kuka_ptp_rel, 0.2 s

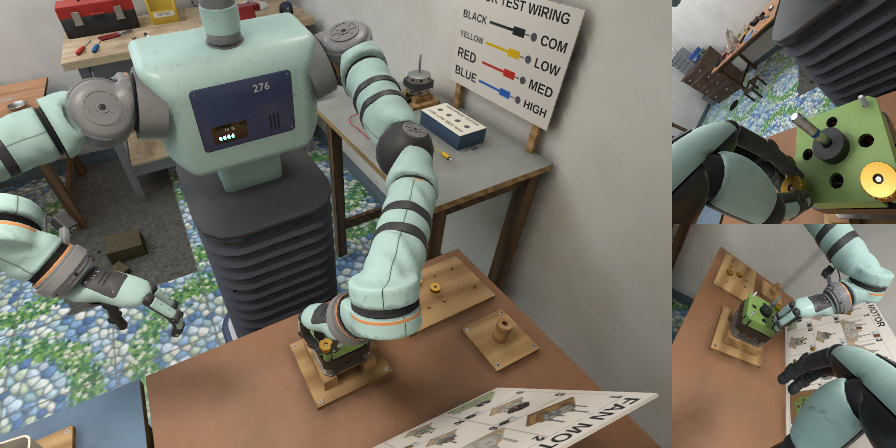R joints 42 86 -27 121 122 -70 3, 423 -254 212, 0 0 -100, 51 86 0, 65, tips 12 1 104, 20 78 105, 5 79 105. L joints 86 11 -60 39 148 -118 -61, 508 -36 123, 0 0 -100, 81 58 0, 6, tips 17 -29 104, 21 -49 105, 5 -47 105. Torso joints 245. Base. Camera 833 -146 664, -69 30 -66, 43 90 -5

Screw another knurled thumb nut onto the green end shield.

R: PTP_REL {A1 0.08, A2 -0.02, A3 -0.04, A4 0.06, A5 -0.06, A6 -0.03, A7 0.13}
R: GRIP(64.8)
L: PTP_REL {A1 -2.68, A2 4.57, A3 0.24, A4 9.01, A5 -4.59, A6 9.43, A7 6.23}
L: GRIP(10.9)
L: SET_thumb({thumb_x 0.0, thumb_y 3.6, thumb_z 0.5})
L: SET_index({index_x 0.2, index_y -3.1, index_z 0.5})
L: SET_middle({middle_x 0.1, middle_y -3.1, middle_z 0.7})
